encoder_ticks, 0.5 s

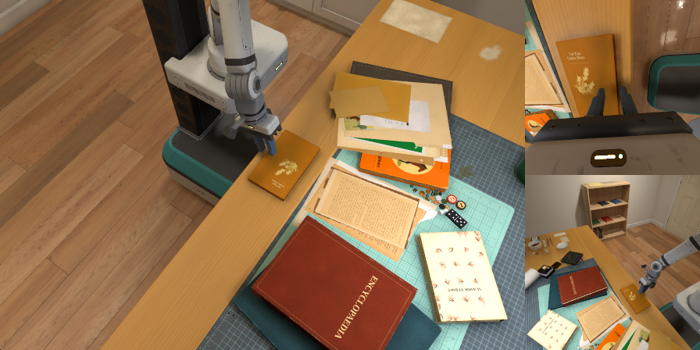R joints 47 9 138 34 24 14, 358 -242 35, 31 0 -95, -95 0 -31, 28. Torso joints 328. Camera 679 -743 937, -28 41 -87, 83 56 0
2578,2150,3619,2432,2321,2202,28,328

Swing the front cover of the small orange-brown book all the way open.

2571,2168,3626,2463,2296,2181,28,328
